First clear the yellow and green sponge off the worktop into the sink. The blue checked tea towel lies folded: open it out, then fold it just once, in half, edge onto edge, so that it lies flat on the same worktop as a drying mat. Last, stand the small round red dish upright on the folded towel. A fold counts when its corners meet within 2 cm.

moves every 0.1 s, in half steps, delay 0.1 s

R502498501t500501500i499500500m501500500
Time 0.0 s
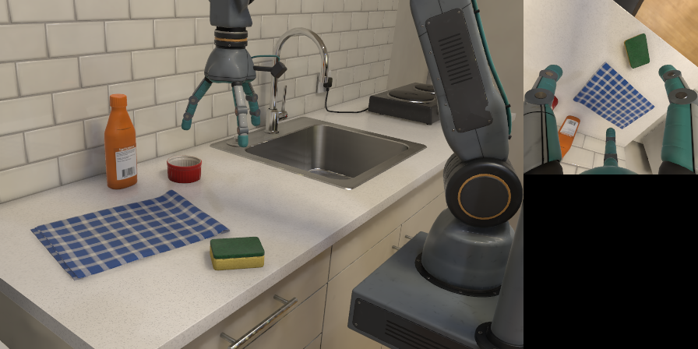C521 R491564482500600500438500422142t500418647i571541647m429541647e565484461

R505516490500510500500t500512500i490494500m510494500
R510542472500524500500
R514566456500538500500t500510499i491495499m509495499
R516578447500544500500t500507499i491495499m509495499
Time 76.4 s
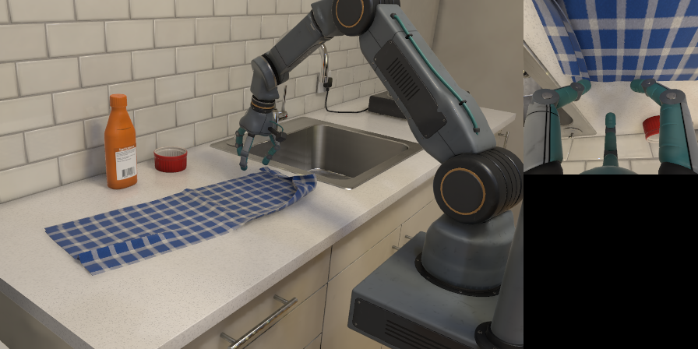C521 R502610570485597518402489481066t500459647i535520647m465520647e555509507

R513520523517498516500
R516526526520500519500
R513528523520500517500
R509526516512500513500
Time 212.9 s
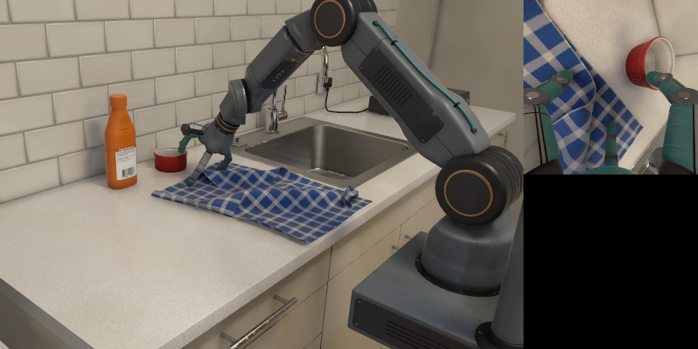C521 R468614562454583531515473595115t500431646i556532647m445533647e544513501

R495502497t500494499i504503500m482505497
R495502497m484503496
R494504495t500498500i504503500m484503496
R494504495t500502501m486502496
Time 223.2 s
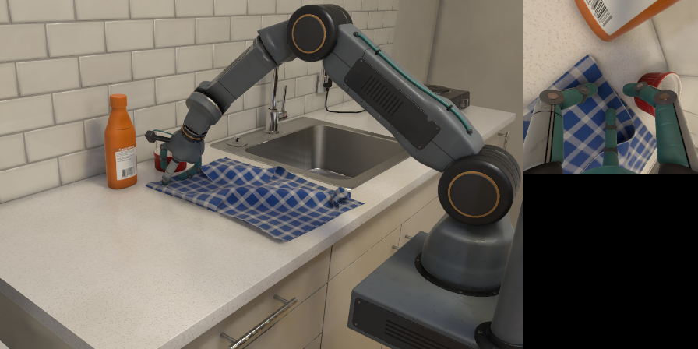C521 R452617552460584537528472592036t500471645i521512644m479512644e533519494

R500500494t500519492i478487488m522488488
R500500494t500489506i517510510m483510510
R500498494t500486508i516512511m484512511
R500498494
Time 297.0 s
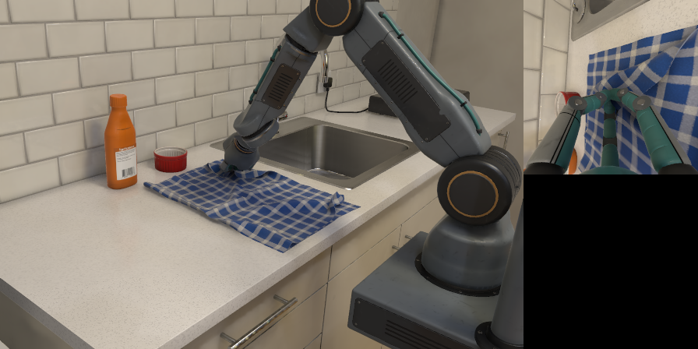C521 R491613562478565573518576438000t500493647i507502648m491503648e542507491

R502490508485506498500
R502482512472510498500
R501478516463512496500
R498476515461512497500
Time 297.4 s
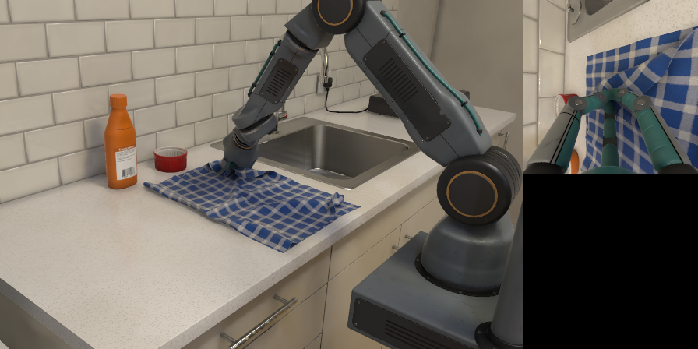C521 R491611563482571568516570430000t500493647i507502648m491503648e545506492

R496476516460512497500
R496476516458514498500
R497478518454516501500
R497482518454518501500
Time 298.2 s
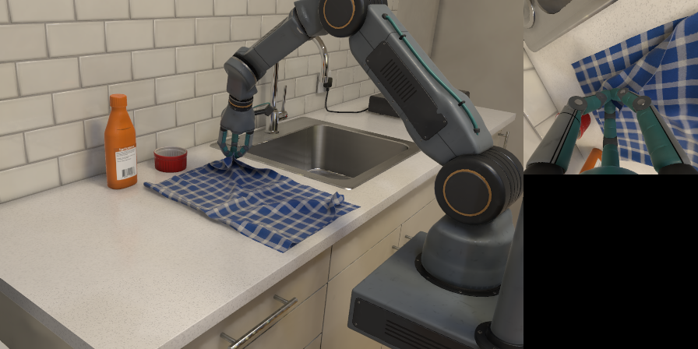C521 R491605569490594532500532405000t500494647i507502648m492503648e548509501

R502486522464528513500
R505488524465528515500
R505490524465530517500
R506492525468530518500
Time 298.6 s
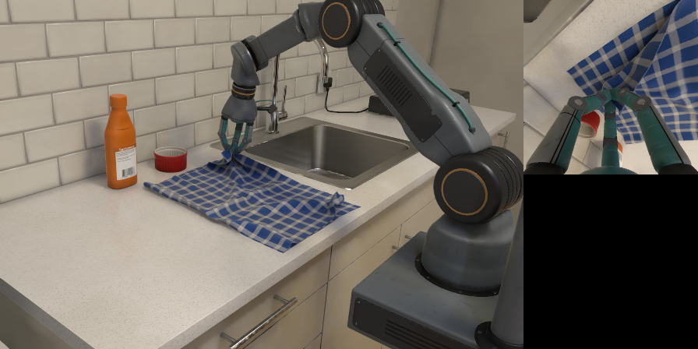C521 R491603572486598512483510402000t500494647i507502648m492503648e549515509

R505496524468530520500
R507498523470530519500
R506498521471530521500
R508500521471530523500
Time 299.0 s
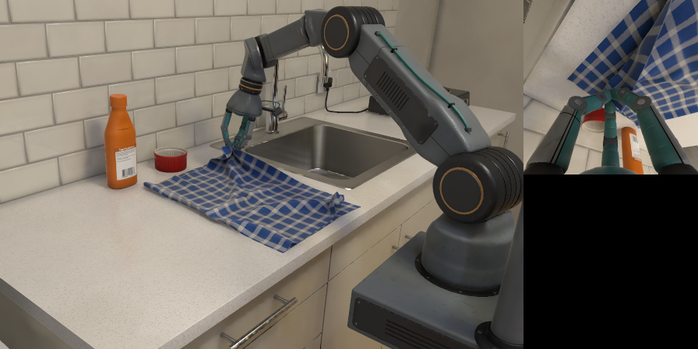C521 R491603576476597497466489407000t500494647i507502648m492504648e552521517

R508502519472530525500
R508504519473530527500
R507508517473530527500
R507508517473528527500
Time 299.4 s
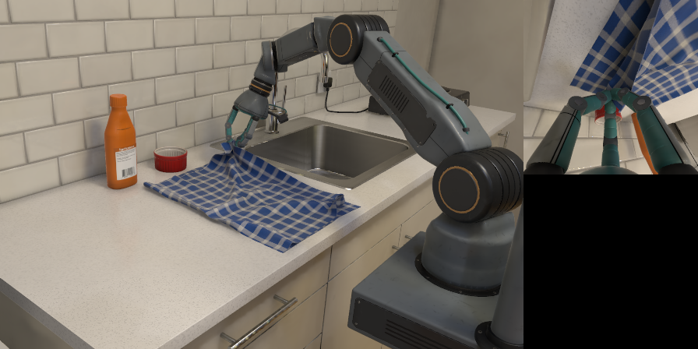C521 R492603579462591487453468418000t500494647i508502648m492504648e556525523

R507510515471528528500
R507510515471526529500
R509510516471526528500
R507512515469524528500
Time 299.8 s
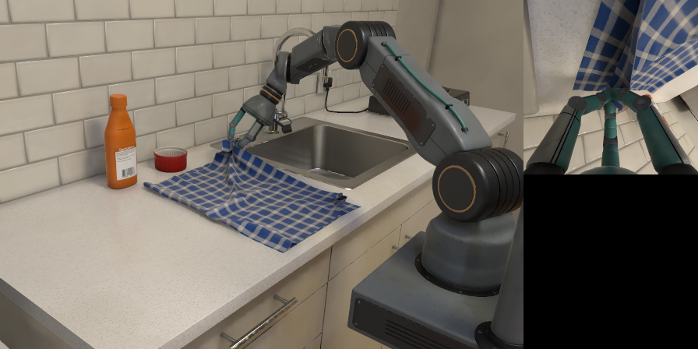C521 R492605581445581480447448433000t500494647i508502648m492504648e562528528

R507514515468522526500
R506516513466522527500
R506518513466520527500
R506518513464520525500
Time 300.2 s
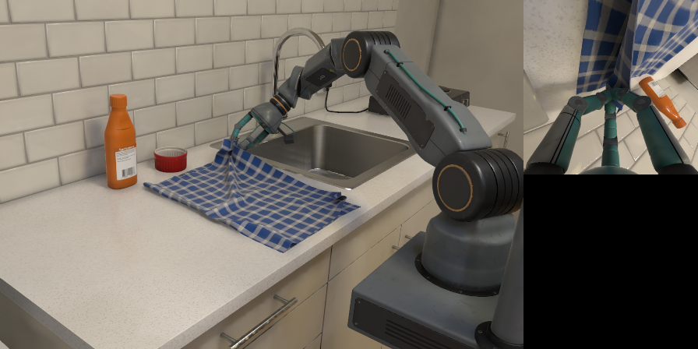C521 R493607584430567475449429452000t500494647i508502648m492504648e566534533

R506520513464518525500
R506520513462516526500
R505516511470512519500
R502508506481506512500
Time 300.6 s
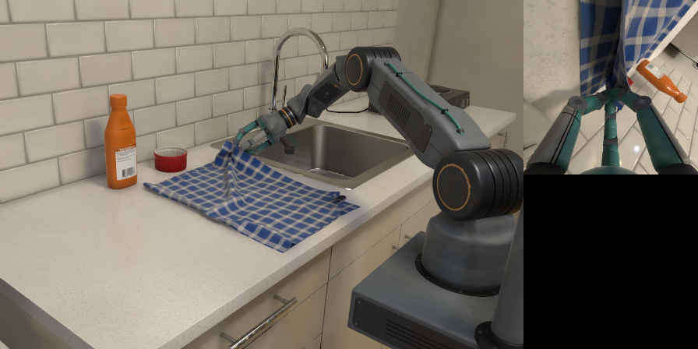C521 R493611586417547471458412477000t500494647i508502648m492504648e570546539

hold
R501498498499500502500
hold
hold
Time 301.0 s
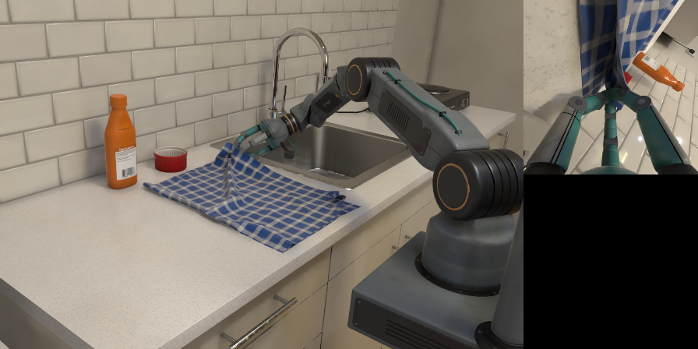C521 R493611587415543469461410483000t500494647i508502648m492504648e570548540

R500498500
hold
R503502503
R504506507t500513492i481491487m519489487
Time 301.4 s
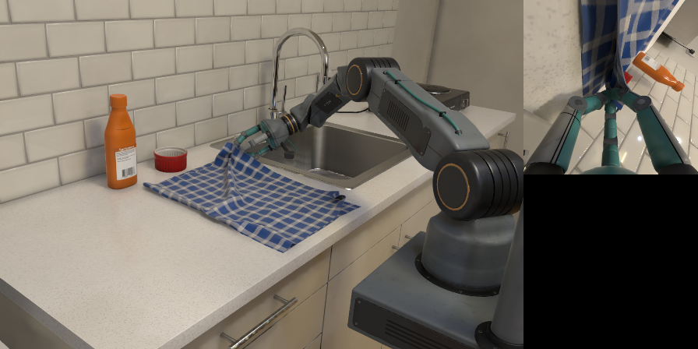C521 R493611587415543469461410483000t500494647i508502648m492504648e570548540

Rt500505496i490496492m511495492
Rt500492499i503504497m497502497
Rt500486500i511509499m489507499
Rt500483501i512510500m488508500
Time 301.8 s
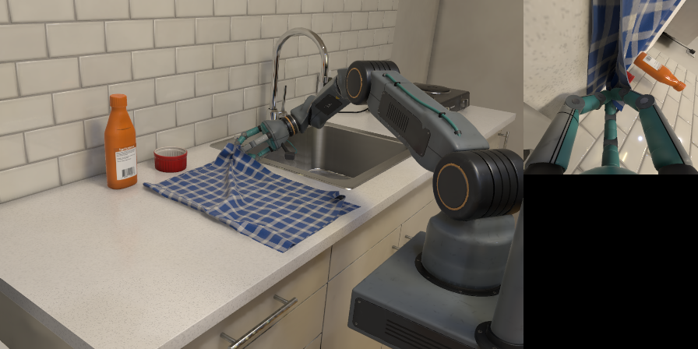C521 R494612588415543469461410483003t500491645i509503646m491504646e570550541

Rt500490501m490506501
Ri504503500m496502500
Ri501500500
hold
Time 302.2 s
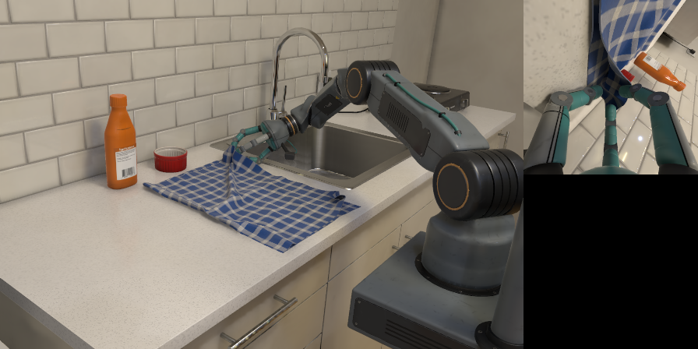C521 R494612588415543469461410483029t500478647i520511646m481511646e570550541

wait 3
R506496500t500499500i500501501
R518494505
R532494509m499501500
R541492513
R544490514
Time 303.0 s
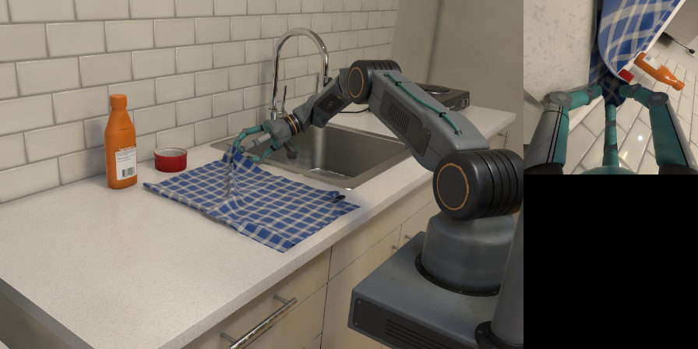C521 R496612589415543470461410483029t500477647i520512647m481511646e572550541

R544482516
R541474513
R534458511
R527452507
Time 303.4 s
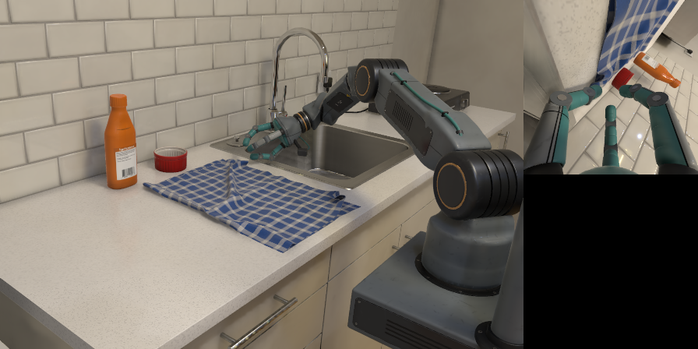C521 R504609592415543470461410483030t500477647i520512647m480512646e577548542

R516462504
hold
hold
hold
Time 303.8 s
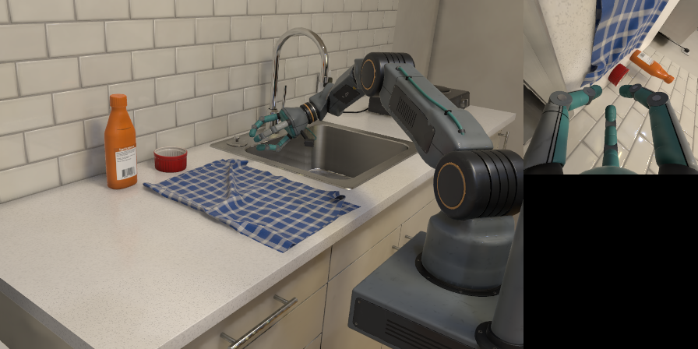C521 R507604593415543470461410483030t500477647i520512647m480512646e578545542

hold
hold
hold
R499498496
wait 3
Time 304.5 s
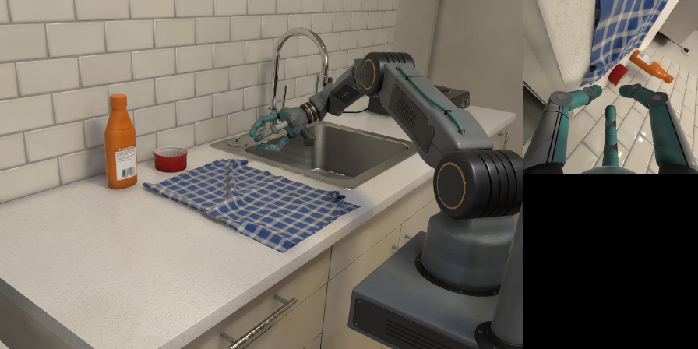C521 R507604592415543469461410483030t500477647i520512647m480512646e578545542

R480476475501502498500t500498500i502501500m498501501
R462460455503504495500t500486500i512507500m488507501
R455458449504512484500t500475500i523513500m478513500
R463476461507520475500t500466500i530517500m470517500
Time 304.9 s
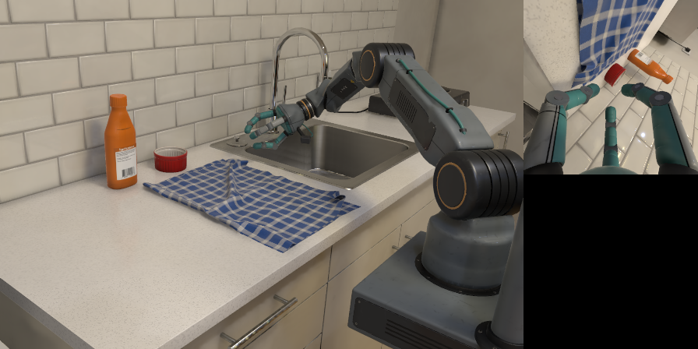C521 R503600588415544471459410483045t500468647i526515647m474515647e577540539

R474490475509526468500t500473499i525514499m475514499
R475498480511526466500t500484499m484509499
R475502480508526464500i507504499
R473504481508526464500
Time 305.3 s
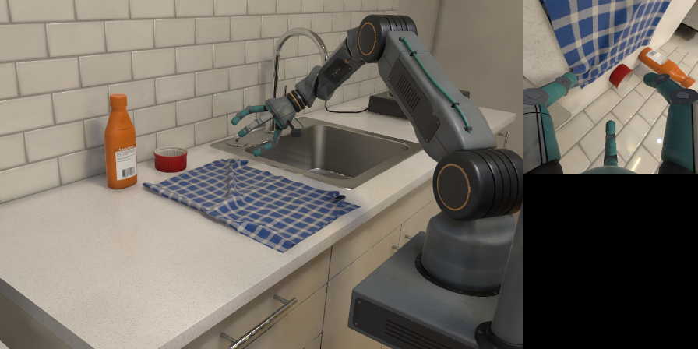C521 R498599584421560485442420486108t500437646i553531647m446531647e572525530

R473504481510528464500
R471504481510528464500
R473504481510528464500
R471504481510528464500
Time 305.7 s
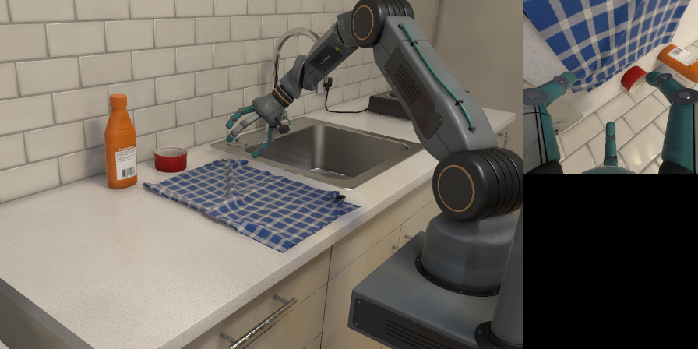C521 R493600582435576500425435493111t500436646i555532647m445532647e567516521

R472502483510528464500
R472504483510528464500
R472504483511528466500
R470504482511528466500
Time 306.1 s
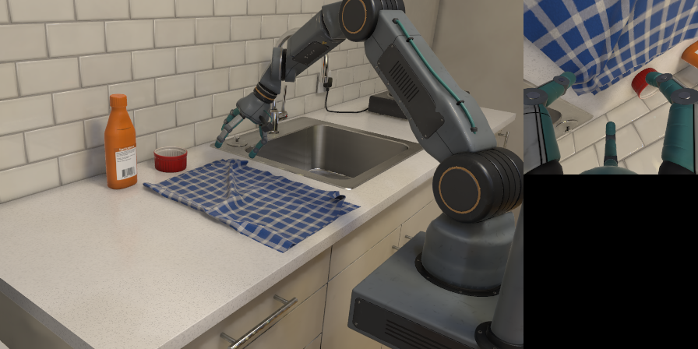C521 R489602579453587513412453503111t500436646i555532647m445532647e560512514

R470504482511528466500
R470506484510528464500
R473508485510528464500
R478514488511526466500
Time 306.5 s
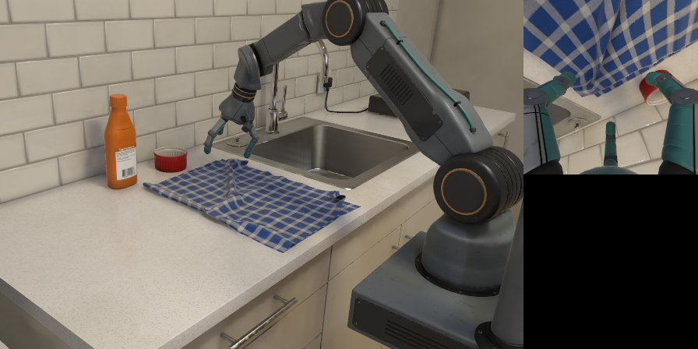C521 R484603577475594524406471516111t500436646i555532647m445532647e551513508

R483528491509522474500
R488544493506514484500
R493538496
R499522496501502496500
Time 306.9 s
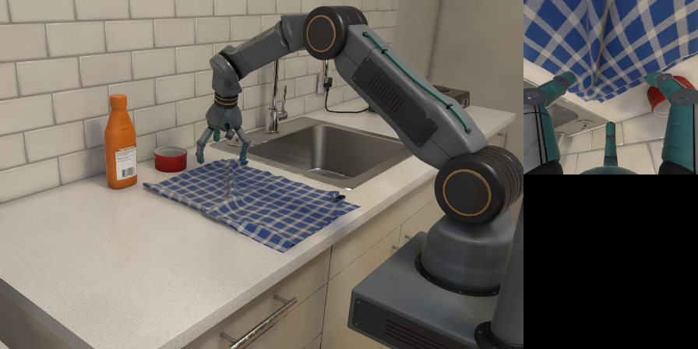C521 R481610576492595530405484526111t500436646i555532647m445532647e541522507

R501504498
hold
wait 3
R502498501
hold
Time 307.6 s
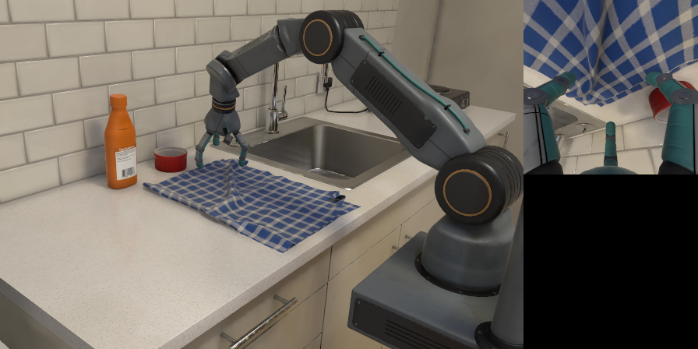C521 R481611575493595530405485526111t500436646i555532647m445532647e540522507

hold
hold
R502514499
R504528499501500502500
R503536497
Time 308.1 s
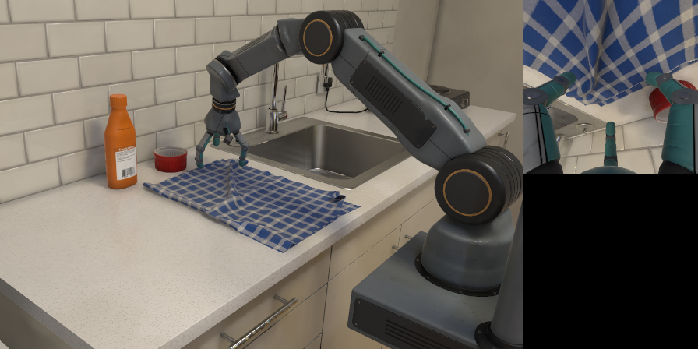C521 R481612576493595530405485526111t500436646i555532647m445532647e540523507

R502530499
R502520499
hold
hold
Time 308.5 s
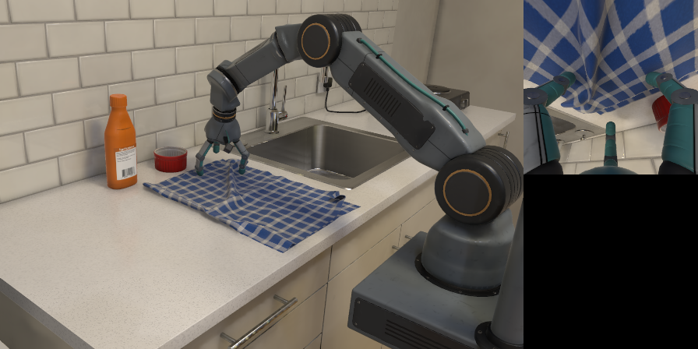C521 R481616575492595530405484526111t500436646i555532647m445532647e539524508

hold
R500504500t500497500i504501500m498501500
R498504501t500494500i506502500m496502500
R494504502t500493500i507503500m496502500
R494504502t500493500i507503500m496502500
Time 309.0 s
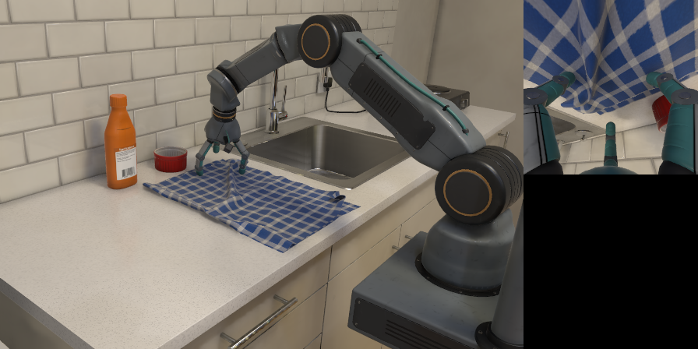C521 R481616575493595530405484526114t500435646i556533647m443533647e539525508

R494504502t500493500i508503499m497502500
R494504502t500492499i508503499m496502500
R494504502t500492499i509504499m497502500
R494504502t500491499i508504499m496503500
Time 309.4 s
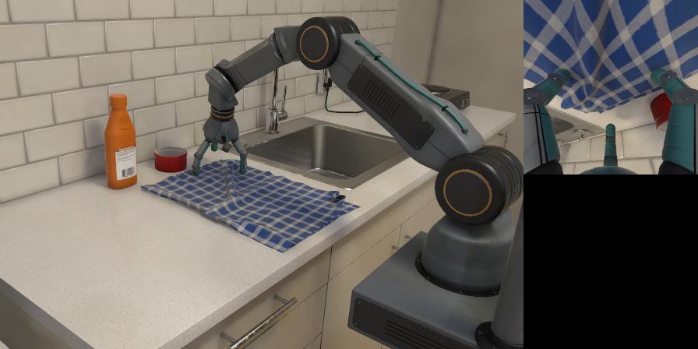C521 R480616576493595530405484526127t500428647i562536647m439535647e539526508

R494504502t500493499i508504499m497502500
R494504500t500494499i508505498m496503500
R496504499
R496502499t500496500i506504499m496502500
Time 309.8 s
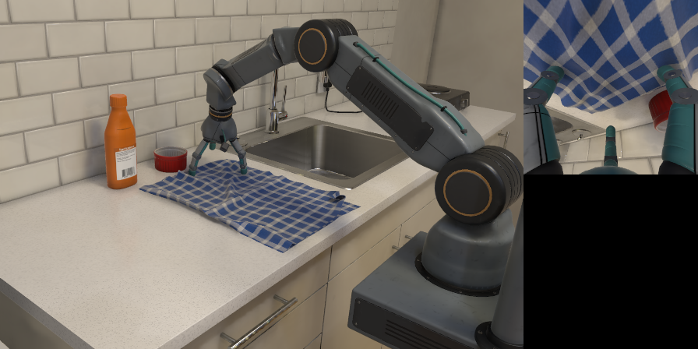C521 R479616576493595530405484526141t500420646i570540646m434538647e538527508

R494502502t500498500
R494502502t500499501i504502499m497501500
Rt500501501i501500500
hold
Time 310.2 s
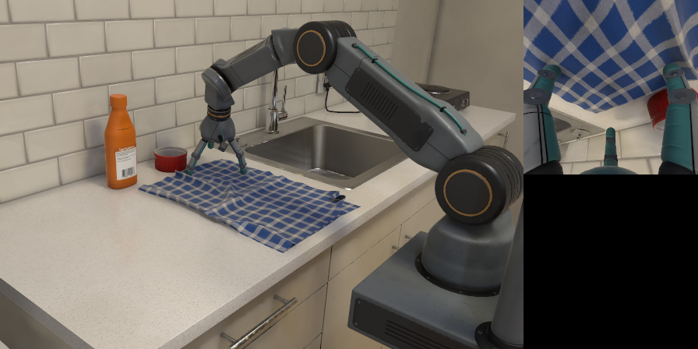C521 R478616576493595530405485526142t500417646i575543645m430540647e537528509

R500498500t500503501i499500500
R500490500t500503501i498499500
R500478500i498499500
R500464500t500502501i498499500
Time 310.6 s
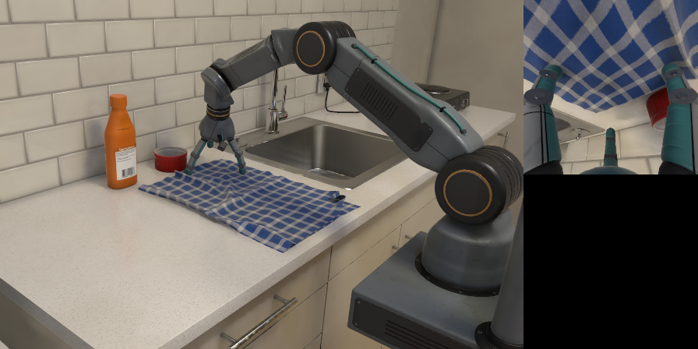C521 R478615576493595530405484526142t500419647i573542646m429541647e537528508

R502450499t500499500i498499501
R502444499
R502458499
R502476499
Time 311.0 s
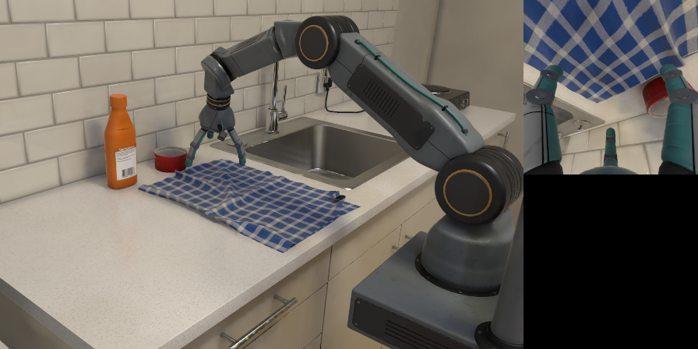C521 R477608576492595530405484526142t500418647i572541646m429541647e538525507

hold
hold
hold
R534478475t500512500i489494500m511494500
R565460451500502500500
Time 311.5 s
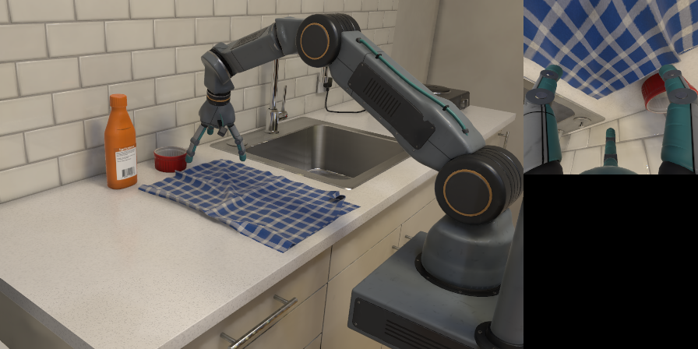C521 R478606576493595530405484526142t500419647i571541647m429541647e539524507

R587452434496508499500t500510499i491495499m509495499
R587462434491516498500t500506499i491495499m509495499
R577478444487526498500t500506500i490495500m510494500
R573488451482534497500t500505500i489494500m511494500
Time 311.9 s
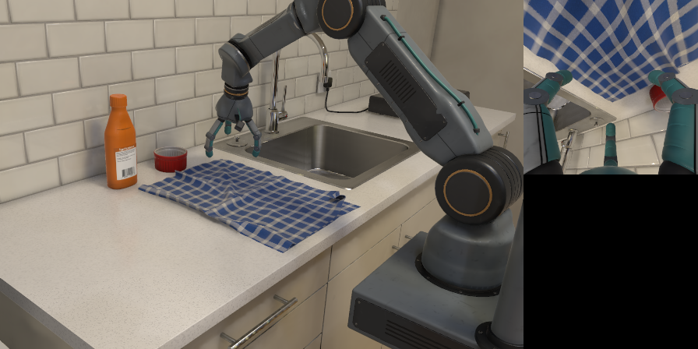C521 R492599565495596528407485534112t500434647i555532646m445531646e549507499

R570494454480540496500t500506500i489494500m511494500
R568498457479542494500t500507500i490494500m511494500
R568498457480542496500t500508500i490494500m511494500
R566498457480542496500t500509500i490494500m510494500
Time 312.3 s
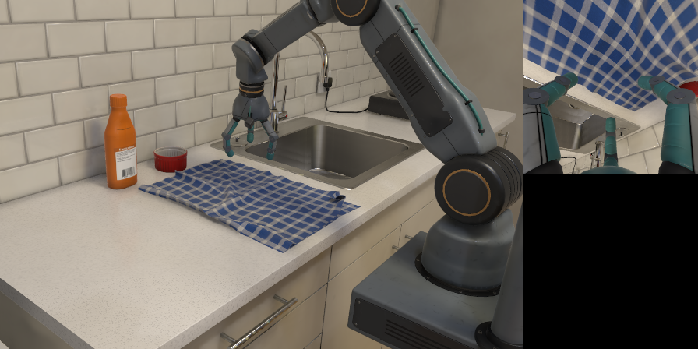C521 R504599557502599517418492556087t500442647i542525647m458524646e554502497

R568498455480542496500t500509500i490494500m510494500
R568500455478542496500t500509500i496497500m504497500
R568500457478542496500t500510500i496497500m504497500
R568500457480542496500t500512500i497498500
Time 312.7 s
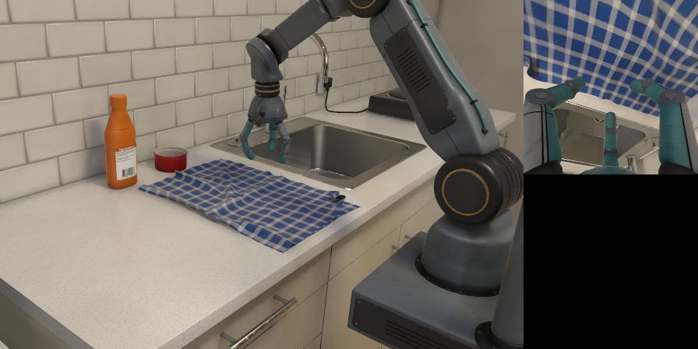C521 R514599550506600506432500573068t500452647i535520647m466519647e558499496

R568498457480542496500t500502499i496498499m504498499
R568500457480540496500t500510497i484491495m516491495
R568500457480540496500t500504499i496498499m504498499
R568500457478542496500t500513498i488494497m511494497
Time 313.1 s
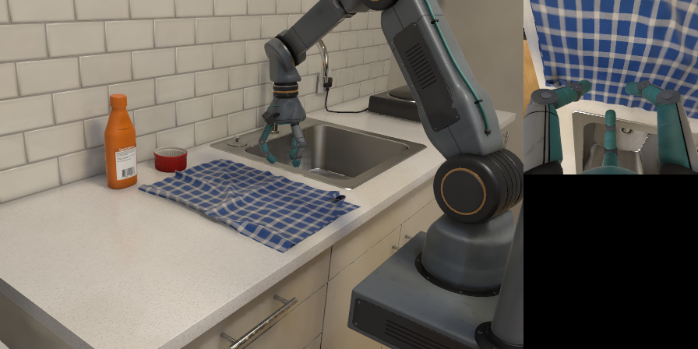C521 R527599541508599491454512588044t500464645i524514644m476513644e565495495

R568500457480542496500t500500502i508505503m492505503
R568500457480542496500
R568500457480542496500i509505502
R565504458480540497500
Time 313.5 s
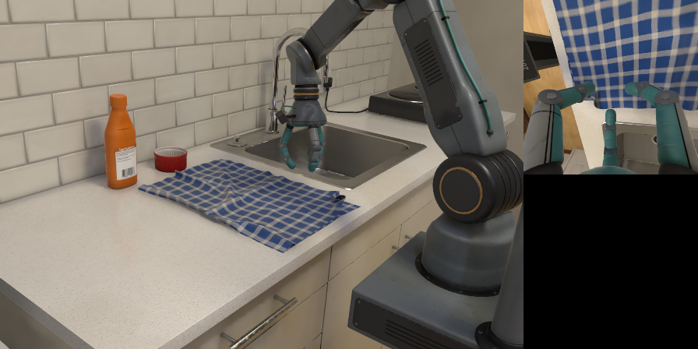C521 R537599534506598479475522594052t500465647i529517647m471517647e570493495

R551524468485530498500t500499500
R535542477489520499500
R517540489
R507522496498504499500
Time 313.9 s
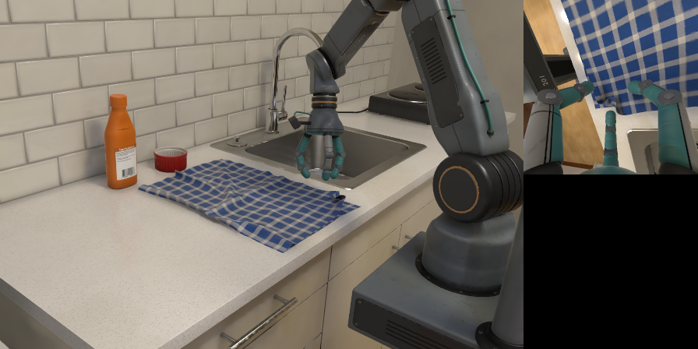C521 R545604528502595470491530595056t500464647i531518646m469518647e574492496

hold
R502500499
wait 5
R500500500
hold
hold
R502500499504486493500t500496500i503502500m497502500
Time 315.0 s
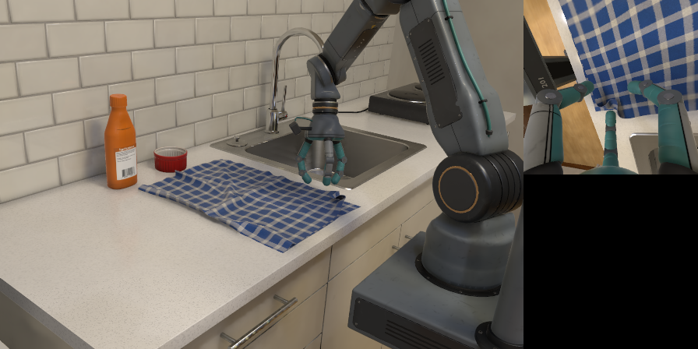C521 R546606528503595469493531595056t500464647i532518646m469518647e574493497

R504502499509472487500
R506504498511460482500t500497500
R508504498513458481500
R508502498513458480500
